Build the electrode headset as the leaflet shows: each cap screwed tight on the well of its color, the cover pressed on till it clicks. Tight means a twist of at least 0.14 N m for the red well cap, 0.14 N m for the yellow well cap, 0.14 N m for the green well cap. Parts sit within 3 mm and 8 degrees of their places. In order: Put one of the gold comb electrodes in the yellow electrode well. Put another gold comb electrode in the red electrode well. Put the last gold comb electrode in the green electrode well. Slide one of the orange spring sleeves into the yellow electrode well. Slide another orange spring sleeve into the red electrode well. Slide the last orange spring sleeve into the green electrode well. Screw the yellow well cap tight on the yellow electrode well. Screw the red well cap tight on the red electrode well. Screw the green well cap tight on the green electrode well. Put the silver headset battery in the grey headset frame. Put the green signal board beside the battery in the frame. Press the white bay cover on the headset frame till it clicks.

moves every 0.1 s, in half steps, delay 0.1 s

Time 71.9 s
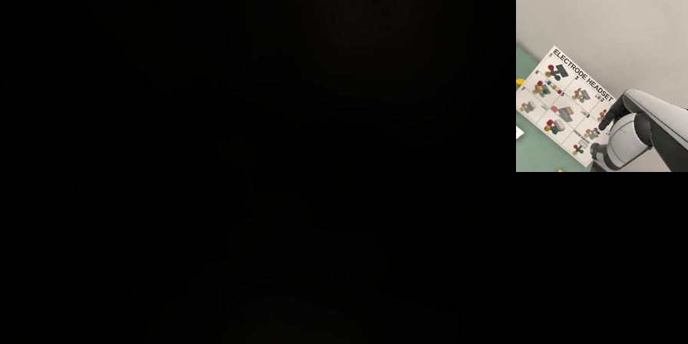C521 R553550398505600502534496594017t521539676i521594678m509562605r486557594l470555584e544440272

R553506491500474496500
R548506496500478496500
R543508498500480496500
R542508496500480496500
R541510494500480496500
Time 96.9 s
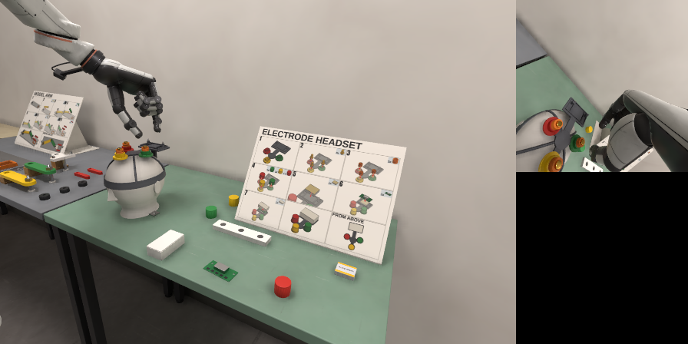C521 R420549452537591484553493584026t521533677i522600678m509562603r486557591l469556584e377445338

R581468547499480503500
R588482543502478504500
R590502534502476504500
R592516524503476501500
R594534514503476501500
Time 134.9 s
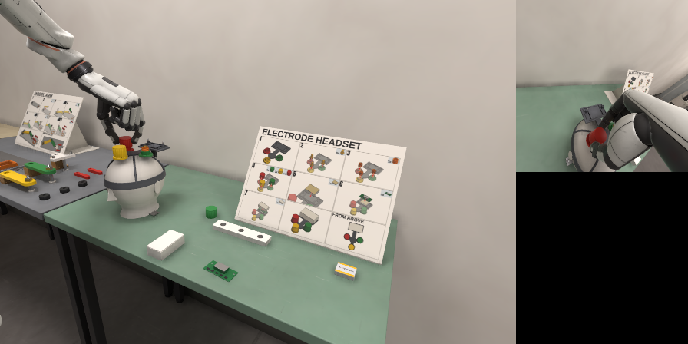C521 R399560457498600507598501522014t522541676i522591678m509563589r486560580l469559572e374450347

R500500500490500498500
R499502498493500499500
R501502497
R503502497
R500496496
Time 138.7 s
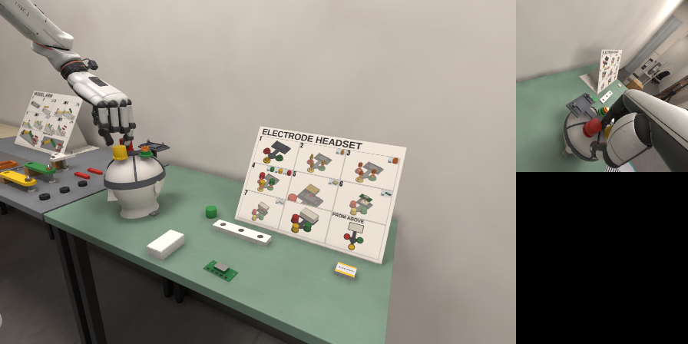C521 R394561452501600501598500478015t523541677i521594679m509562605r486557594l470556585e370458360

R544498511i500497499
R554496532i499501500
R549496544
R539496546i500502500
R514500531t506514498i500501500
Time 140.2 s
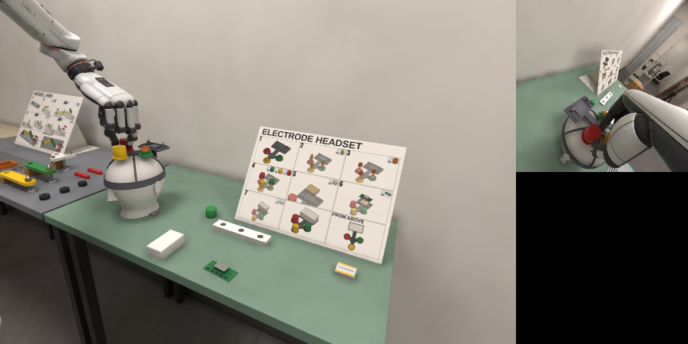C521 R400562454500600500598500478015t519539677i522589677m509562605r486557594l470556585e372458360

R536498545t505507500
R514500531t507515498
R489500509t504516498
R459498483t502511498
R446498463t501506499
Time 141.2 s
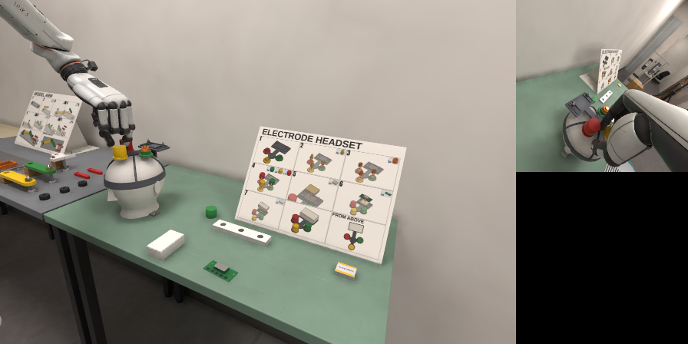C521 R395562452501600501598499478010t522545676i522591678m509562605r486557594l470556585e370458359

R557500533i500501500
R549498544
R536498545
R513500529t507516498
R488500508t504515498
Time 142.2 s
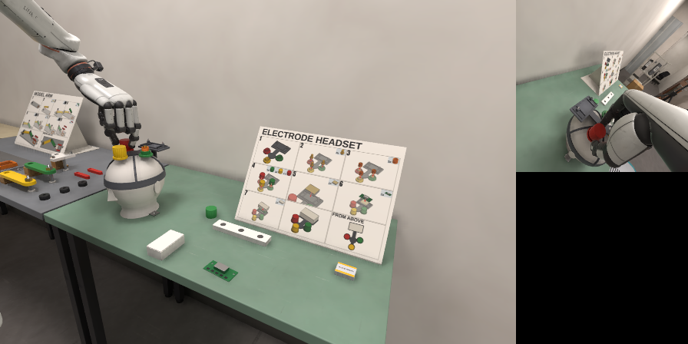C521 R396562455501600501597499478016t522544676i521600679m509562605r486557594l470556585e371460362

R518498487i501491498
R543496513i500497499
R556496532i500500501
R552496542i500502501
R542498545
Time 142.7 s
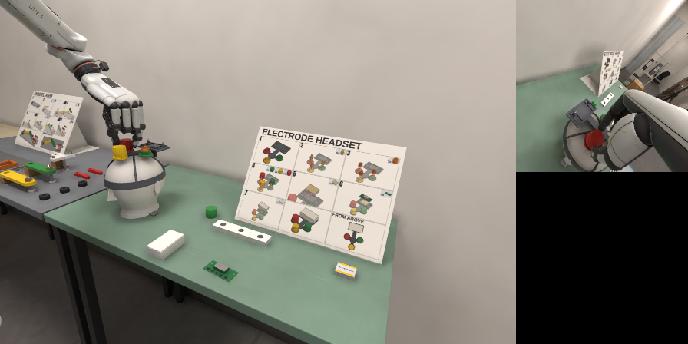C521 R402562457500600500598500478024t515531678i522591678m509562605r486557594l470556585e373460362

R518502529t507516498
R488502508t503517497
R459498481t502511498
R448496462t500506499
R452496452
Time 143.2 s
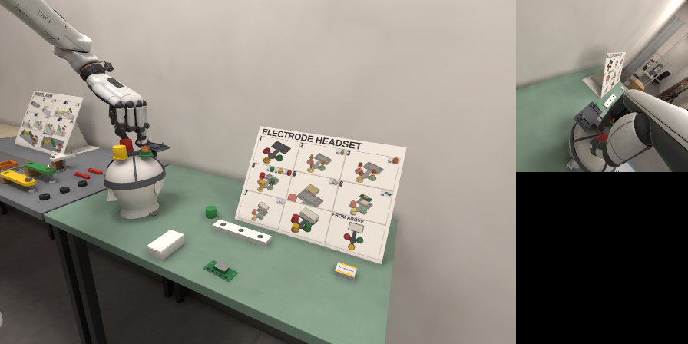C521 R400562460500600500598500478009t526546676i522591678m509562605r486557594l470556585e373463366

R464498450t495501499
R486500465t497499500i500491498
R511498482t498495501i500491498
R516498493t500495501
Rt500496501i500499500
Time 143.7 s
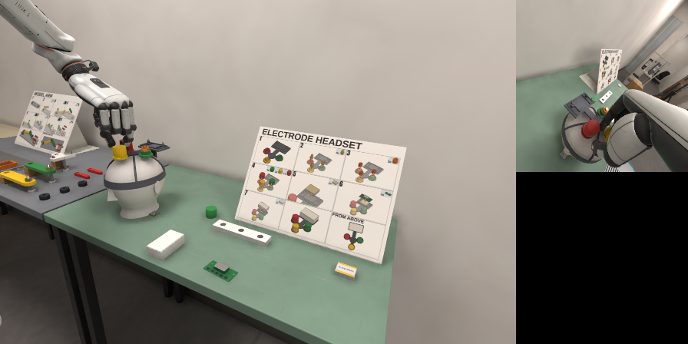C521 R396562452501600500598500478010t521545676i522590678m509562605r486557594l470556585e371458359

Ri500501500
Ri500502500
R504498500
R525498513
R542500525
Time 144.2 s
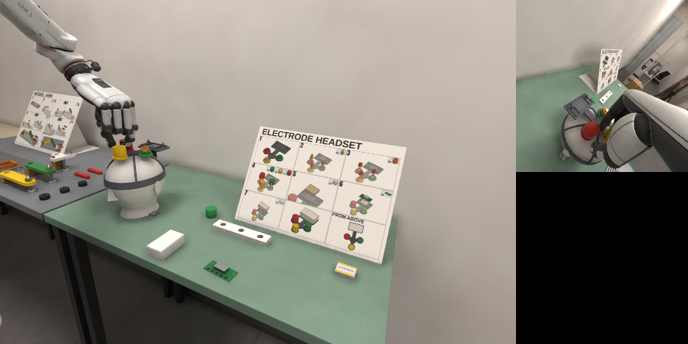C521 R397562452500600500598500478013t521542677i522591678m509562605r486557594l470556585e371458359

R522496523
R494494511i500499500
R488496503i500497500
hold
Rt502508498i500496499r500500499
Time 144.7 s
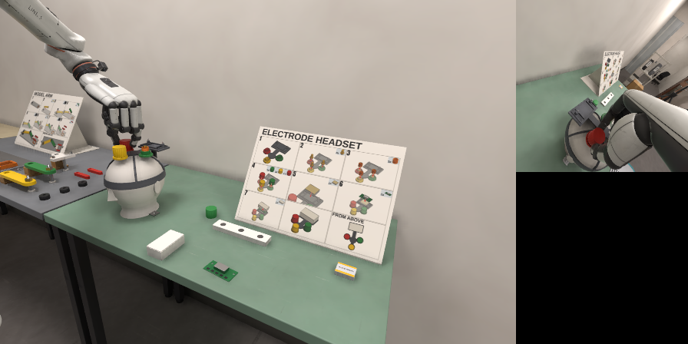C521 R399562456500600500598500478016t519539677i522591678m509562605r486557594l470556585e372460363

Rt503519496i502487496m500500496r500500496l500500497
R500498500t505528492i504477492m500499495l501500496
Rt505530491i504475491r500500496
R502496499i504474491m500500495r500500496l501501496
Rt505529491m500500495r500500496
Rr500500496l500501497
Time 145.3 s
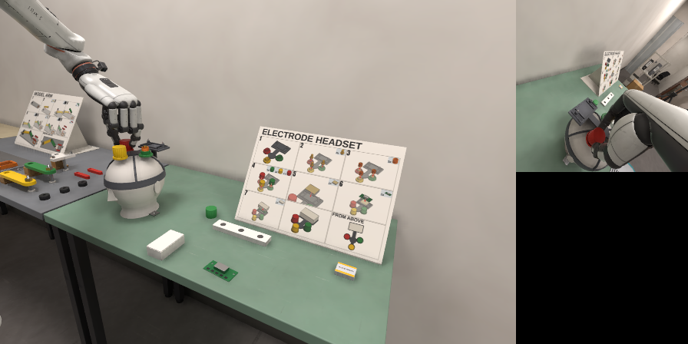C521 R399562456500600500598500478012t519542677i522589677m510561600r486557589l471556580e372460363

Rm500500496r499501496l500501497
R502496499502502499500m500500496r499501496l500501497
R503496501502510499500
R503496501500518500500m499501496r500501497l500501497
R502496499500522500500
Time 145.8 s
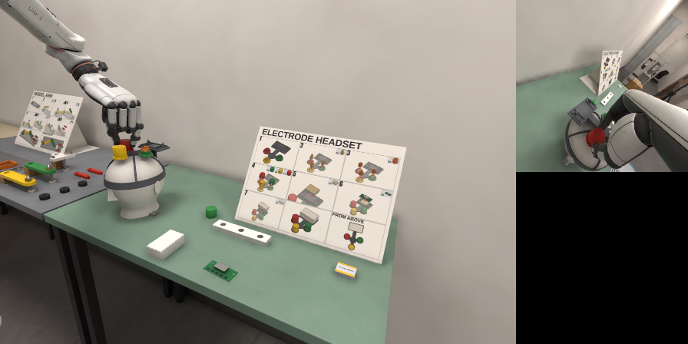C521 R399562457501600500597499475013t518542677i522589678m510562593r486558583l470558575e372461364

R502496499500524500500
R502496499500524500500m500501499r500502498l500501499
R502496499500524500500
R502496499502526499500
R502496499502526499500
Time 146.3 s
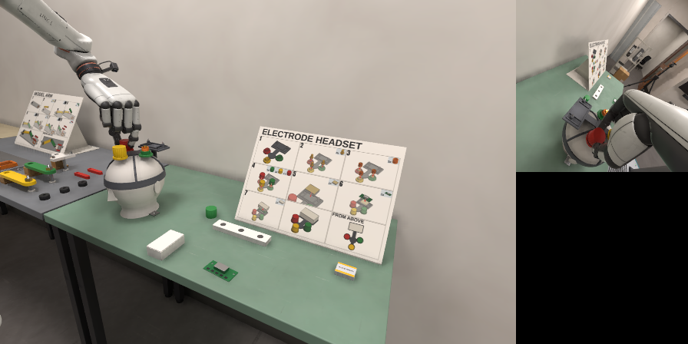C521 R399562456501600499589499454013t518542677i522589678m509563589r486560580l469559573e372466369

R502496499501526502500
R503496501501528502500
R503496501500532500500
R502496499500534500500
R504496498500534500500
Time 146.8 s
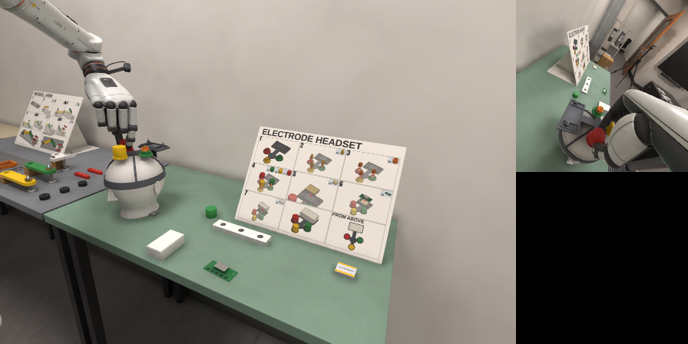C521 R399562457501600500573499432013t517542677i522590678m509564589r486560580l469559572e374473375

R504496500500536500500
R504496500501538502500
R504496498503534501500
R504496498502520499500
R504496498500508500500t508528491r499501499
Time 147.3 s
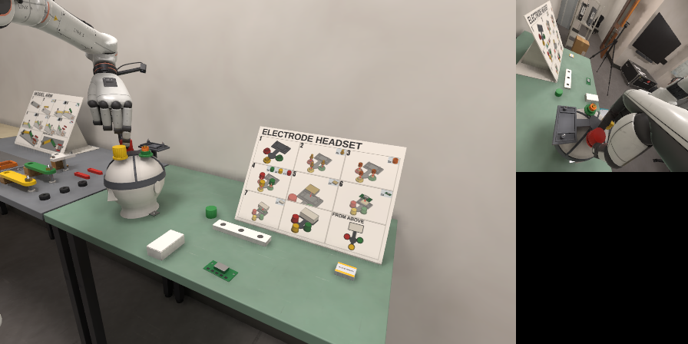C521 R399562457500600500547500412013t517542677i522590678m509564589r486560580l469559572e377483381

hold
hold
Rt505522494i503480494
R505494498t502507498i501493498
Rt500499500i500501500
Rt500499500i500501500
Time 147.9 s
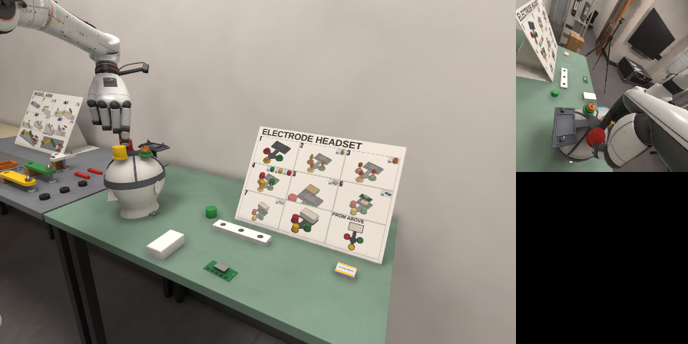C521 R398562457500600499544499410014t518541677i522590678m509564589r485561579l469560572e377484382

R504494498t500499500i500502500
Rt501499500i500502500
Rt502495500i500505500m500499502r500499502l500499502
Rt504494500i500506500m500500503l500500504
Ri500504500m500499510r500497509l500498505
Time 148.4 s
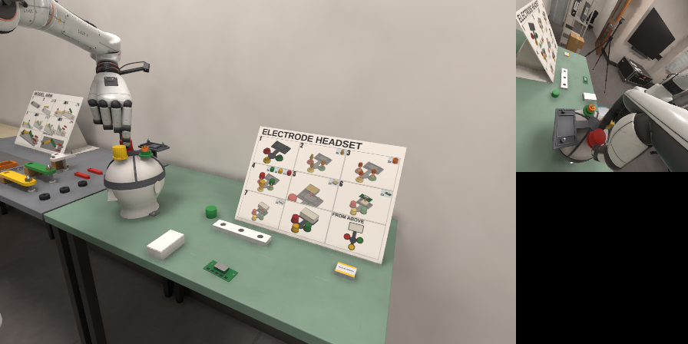C521 R399562457500600500544500410020t517537677i521594678m509563590r485561580l469559573e378484382

Rt503499500r500498506l501497508
R501498497500496500500t501504500i500499500m500499512r500498511l502497509
R501498497500490500500t501509499i500495499m500500506r500499506l502499505
R499498498500482500500t500502500i499500500m499500505r500500505l501500503
R499498498502474499500t500505499i500495499m499500500r500500501l500500499
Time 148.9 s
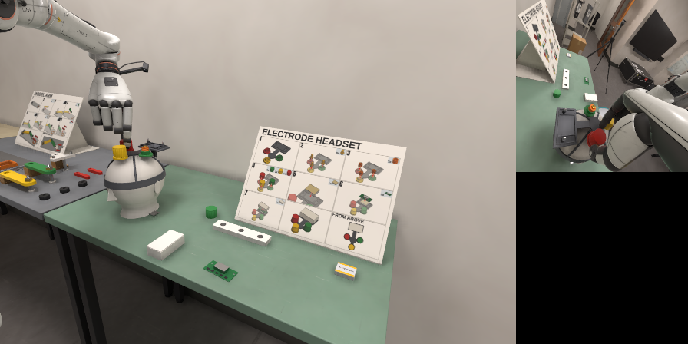C521 R399562457500600499547499412021t521537677i522597678m509562604r486557592l470556584e377483382

R498500496500470500500t500498500i500501500m500500501r500500501l500500501
R500498496500468500500m500500501
R501498497502466499500
R500496496502466499500
R500498496500466500500
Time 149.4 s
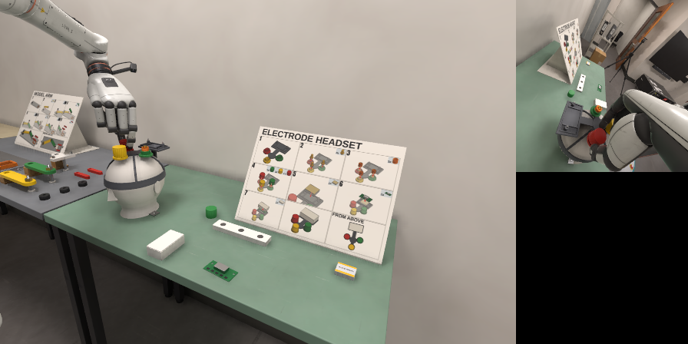C521 R399562457500600500570500429021t521537676i522597677m509562605r486557594l470556585e374475376

R501498497500466500500
R502498499502468499500
R501498497502468499500
R501498497502468499500
R501498497502468499500
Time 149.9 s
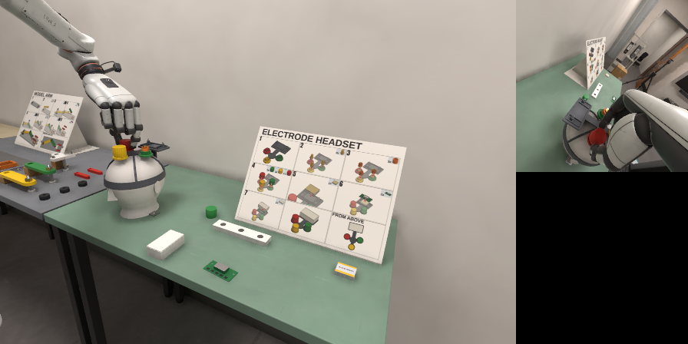C521 R399562457500600500589500455021t521537676i522597677m509562605r486557594l470556585e372466369

R501498497500472500500
R501496497500480500500
R495496498502486499500t500504500i500498500
R485496500i500497500
R486496502t500504500
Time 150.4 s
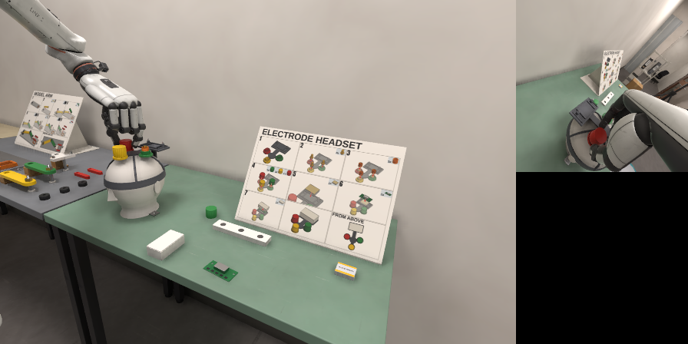C521 R399562457500600500597500478020t521537676i522597678m509562605r486557594l470556585e372461363

R504496498t500501500i500498500
R516496493t500506498i501490498m500500497r500500497l500500498
Rt501514496i502483496m500499495r500500496l501500496
R505498496t502525492i503475492r500500496
Rt502525492m500500495r500500496l501501496
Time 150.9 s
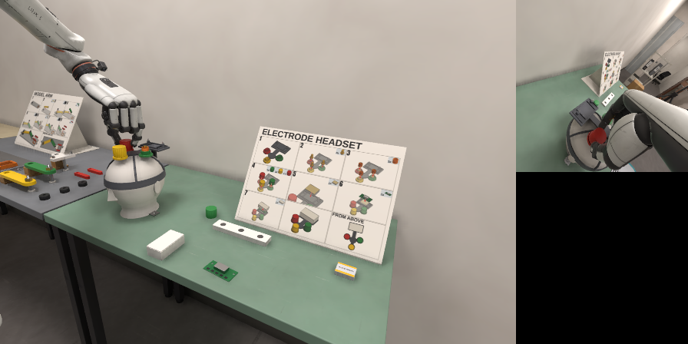C521 R399562457500600501598500478014t522542676i522592677m509561602r486557591l470556583e372461363

R503498497i503478493m500500495r500500496l501501496
Rr500501496
Rm500500496r500501496l500501497
Rm500500496r500501496l500501497
hold
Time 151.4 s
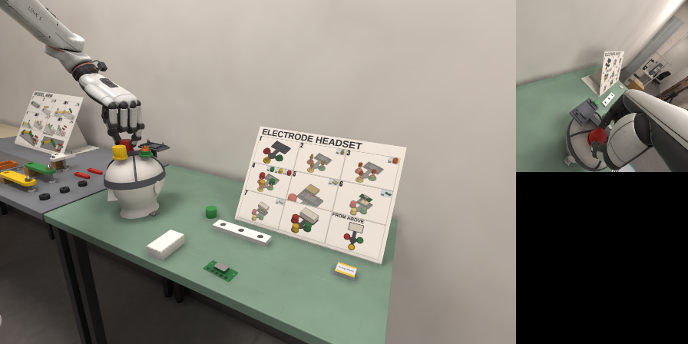C521 R399562457500600501598500478012t522542676i522591677m509561596r486557585l470557577e372461363

Rm500501496r500501497l500501497
hold
R503498497500504500500t502525492m500502498r500502498l500501498
R503498497500514500500m500502498r499502498
R503496497500520500500
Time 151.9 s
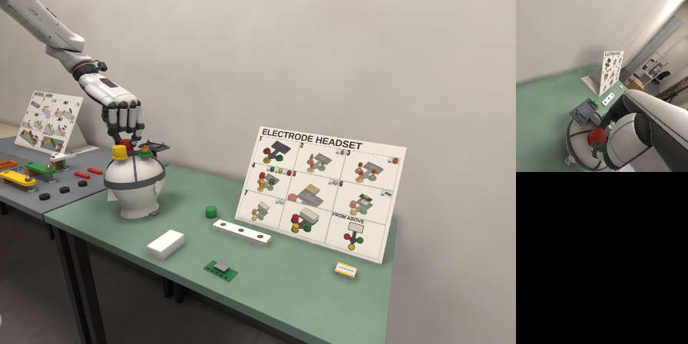C521 R399562457500600501597500477013t522542676i522591677m509562590r486559581l469559573e372461363

R503496497500524500500
R503496497500524500500
R502496495500524500500
R502496495500524500500
R503496497498526501500
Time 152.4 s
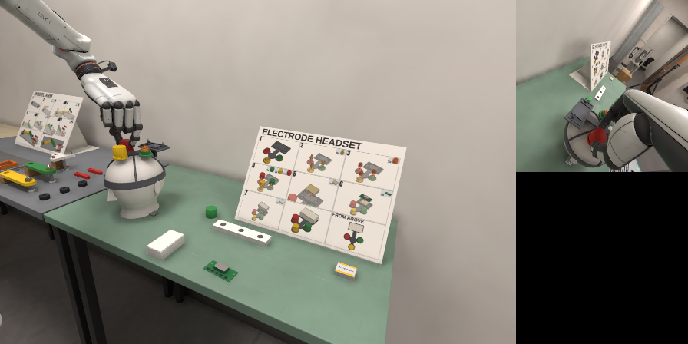C521 R399562457501600501590500457014t521542676i522591677m509564589r486560580l469559573e372465368

R503496497498526501500
R503496497500528500500
R503496497500530500500
R503496497500532500500
R503496497501534502500
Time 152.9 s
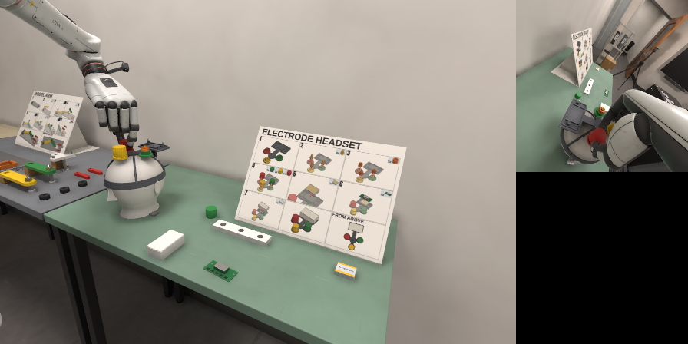C521 R399562457501600500576499435014t521542676i522591677m509564589r486560580l469559573e373472374

R502496495501536502500
R502496495500536500500
R501496497500538500500
R501496497501532502500
R500496496501516502500
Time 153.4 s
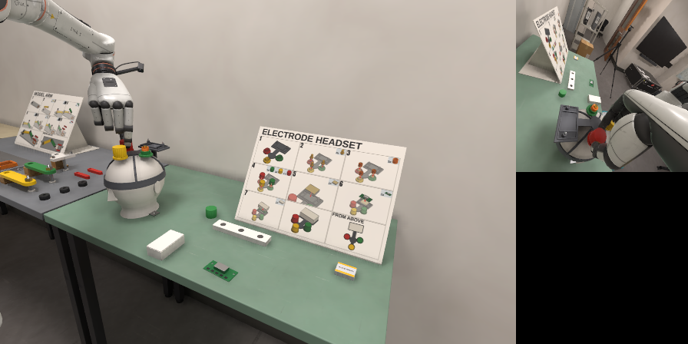C521 R399562457501600500551500414014t521542676i522591677m509564589r486560580l469559573e376482381

R500496496
hold
hold
R501494497t502515496i502487497
R501492497t500503500i500498500
Rt500499500i500501500
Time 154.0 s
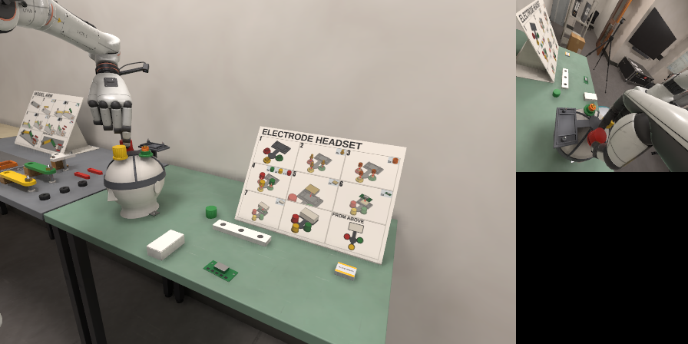C521 R399562457500600500545500410014t521542676i522592677m509564589r486560580l469559573e377484382

Rt500499500i500501500
Rt500498499i500501499
Rt500498500i500502500
Rt500498500
R501498497500498500500t500501500i500499500
R501500497500492500500t501499500i500499500m500498507r500500504l501497504
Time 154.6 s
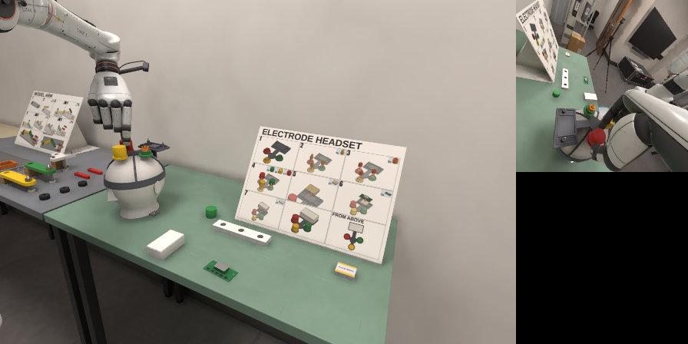C521 R399561457500600500545500410020t520538676i522595677m509564589r486560580l469559573e377484382

R500500496500482500500i500500501m500497510r500498505l501496505
R500498496500474500500i500501501m500498510r500499504l501498508
R500498496500468500500i500501500m500500507r501496505l500499505
R501498497500466500500t500499501m499502505r501497505l500500505
R501498497500466500500i499501500m500500503r500498505
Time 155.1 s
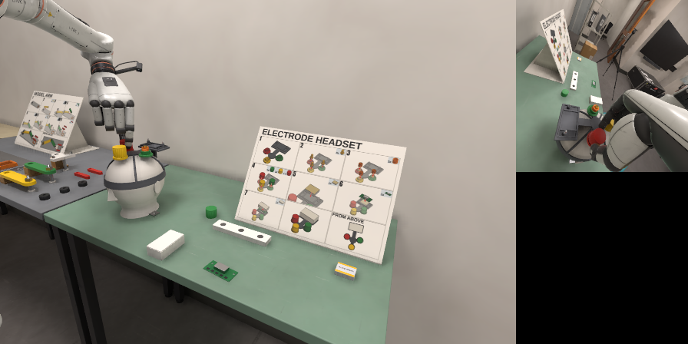C521 R399562457500600500561500420019t521537676i522595678m509561600r486558586l469556580e375478379

R500498496502468499500m500500503l501500503
R500498496502468499500m500500503r500501502
R500498496500466500500r500501502
R501498497499468498500i500499500r500501502l500500501
R501498497501468497500r500501502
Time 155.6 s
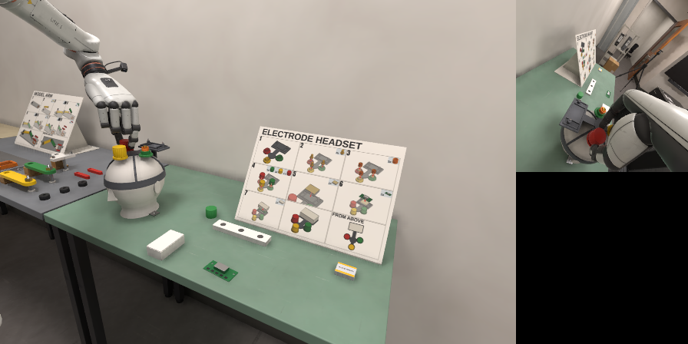C521 R399562457500600500583500444021t521536677i521597678m509562604r486556592l470555584e373470372

R501498497502466499500
R501498497502468499500
R501498497500472500500
R501496497500478500500
R497496499502486499500t500505500i500495500
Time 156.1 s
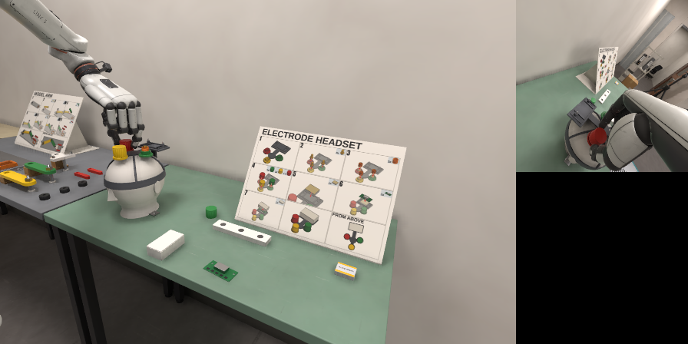C521 R399563457501600500596499472021t521536677i521597678m509562605r486557593l470555585e372462365

R485496500t501506499i501494499
R485496500t500502500i500498500
R503494497t500504499i500493498
R515494493t501510497i502484496m500500496r499501497l501501497
R513496494t501519495i503476494m500499495r500500496l501501496
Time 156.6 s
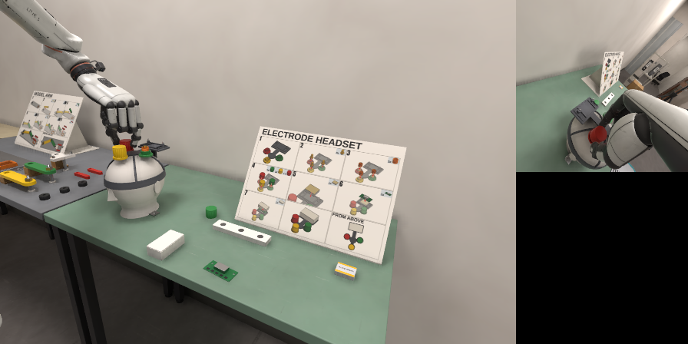C521 R398562457501600500598499478017t522541677i521597679m509562605r486557593l470555585e371461363

R505498496t502527491i504474492m500500495r500500496
Rm500500495r500500496l501501496
Rt503528491m500500496r500500496
Rm500500496r500501496l500501497
Rm500500496r500501496l500500497
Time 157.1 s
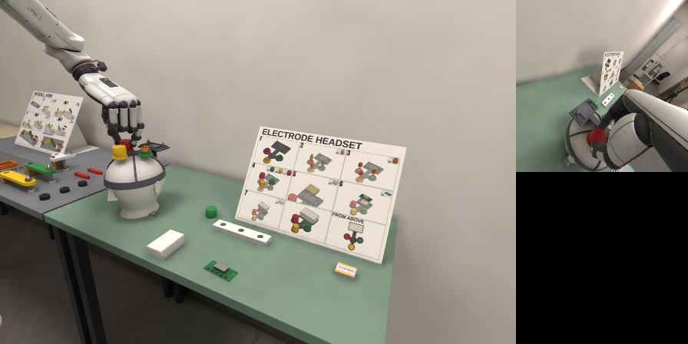C521 R399562457501600500598499478013t522542676i522591678m509562597r486557587l470557579e372461363

hold
Rm500500496r499501496l500501497
hold
Rm500501497r499501497l500501497
R503498497500504500500
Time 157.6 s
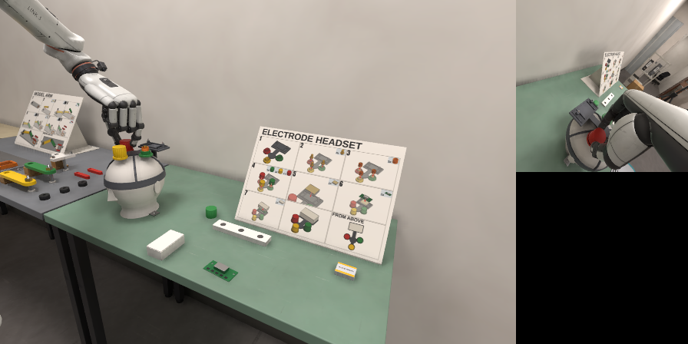C521 R399562457501600500598499478013t522542676i522591678m509562592r486559582l469558574e372461363

R503498497500514500500m500502498r500502498l500501498
R503498497500522500500
R501498497500524500500
R502496495500524500500
R502496495501524502500
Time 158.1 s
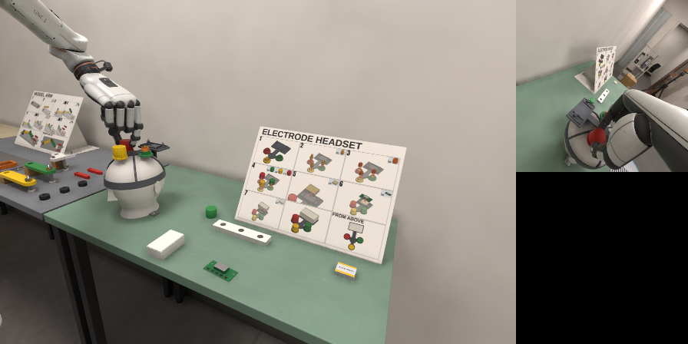C521 R399562457501600500594499465014t522542676i522591678m509564589r486560579l469560572e372464366

R503496497501524502500
R501496497498524501500
R501496497498526501500
R501496497500528500500
R503496497500530500500
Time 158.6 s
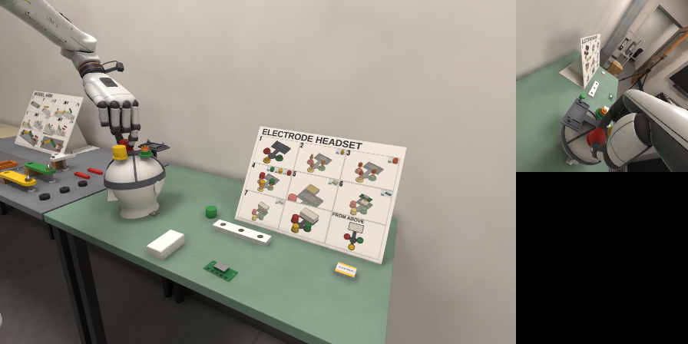C521 R399562457500600500583499444015t521542676i522591678m509564589r486560579l469560572e373469372

R503496497500532500500
R502496495500534500500t506527491r500501500
R500498496501536502500
R500498496501538502500
R500496496500538500500t508528491
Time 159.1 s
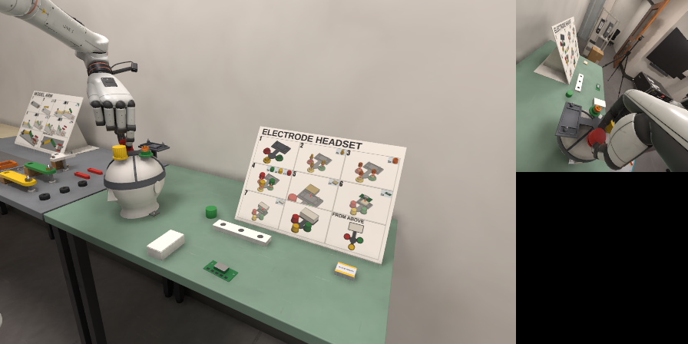C521 R399562457501600500563500422014t518542676i523591678m509564589r486561579l469560572e375477378

R501498497500530500500
R501498497501518502500
Rt511528491
hold
hold
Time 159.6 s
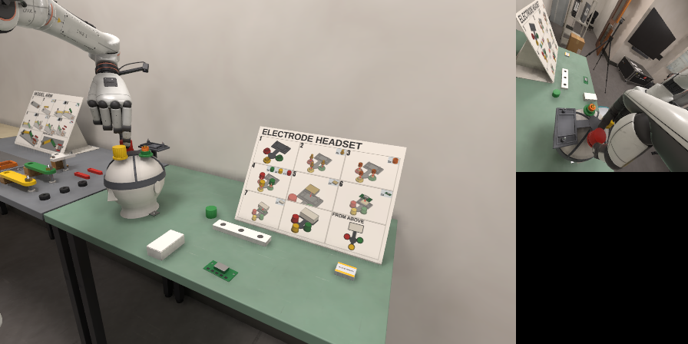C521 R399562457501600500544500410014t517542676i523591678m509564589r486561579l469560572e377484382

hold
Rt512528491i502477493
R500496496
hold
hold
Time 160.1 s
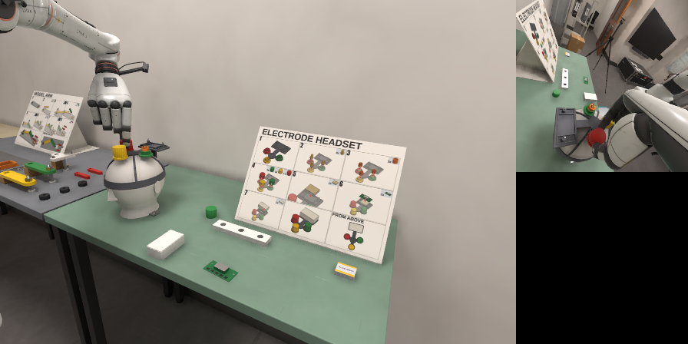C521 R399562457501600500545500411014t519542676i522591678m509564589r486561579l469560572e377484382

R503494497t510525493i503481494
Rt504510498i501492498
R503494497t500499500i500501500
Rt500499500
Rt500499500i500502500
Rt500499500i500502500
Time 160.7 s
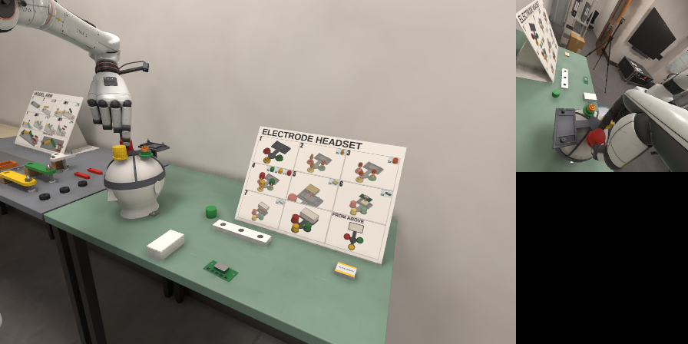C521 R399561457501600500544500410018t519539676i522593678m509564589r486561579l469560572e377483382

Rt501496500i500504500m500500501r500500501l500500501
Rt502495500i500504500m500499507r500499502l500499502
Rm500497511r500497509l501497507
Rt502499500i500502500m500498511r500498506l502495507
R500488496t501500500m500498506r500496506l501498507
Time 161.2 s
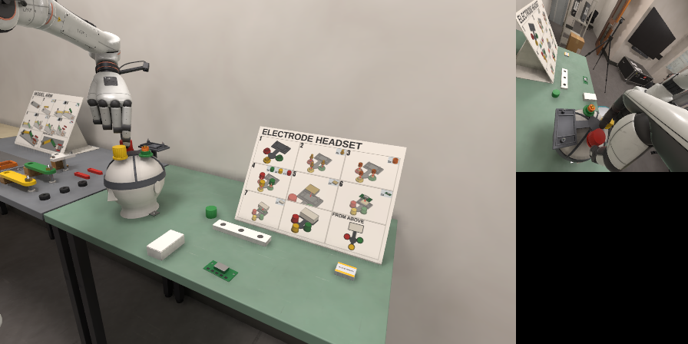C521 R399561457500600500544500410024t520534677i522598678m509562598r486559585l469557577e377484382

R498464496m499500503r500498505
R513448494500496500500t500497500i499504500m499500503l500501504
R547446487500490500500r500500503
R579460481498484501500m500501503r500501502
R594484475498482501500r500501502l501499501
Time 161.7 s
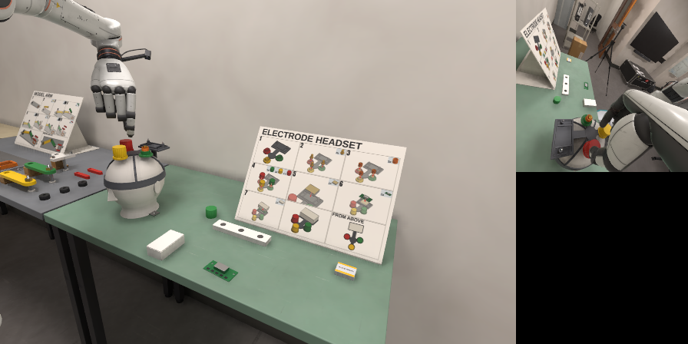C521 R406551456501600500549500413028t521532676i521602678m509561604r486556592l469556584e379480380

R599508472500480500500
R601520471501480497500i500499500
R601526471501478497500
R597536476499478498500
R593546477501478497500
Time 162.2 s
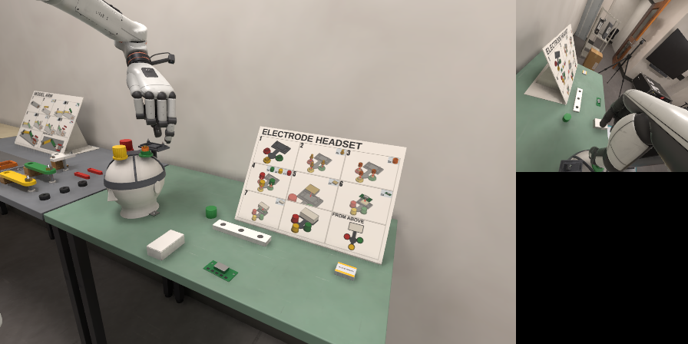C521 R433555449500600500565500424029t521532676i521603678m509562605r486557593l470555584e387471372

R589558479501476497500
R584564482502476499500
R575574486502478499500
R567584487501480497500
R553592487503480497500
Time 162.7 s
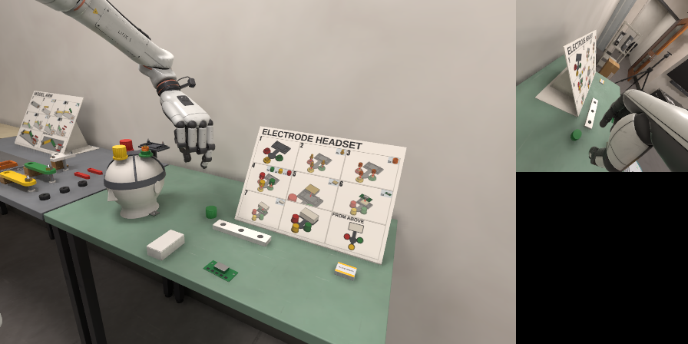C521 R455573445499600499580500440029t521532676i521602678m509562605r486557593l470555584e396471370

R540598486504480498500
R524598489504482498500
R515588493501486497500
R507566497501490497500
R504540498
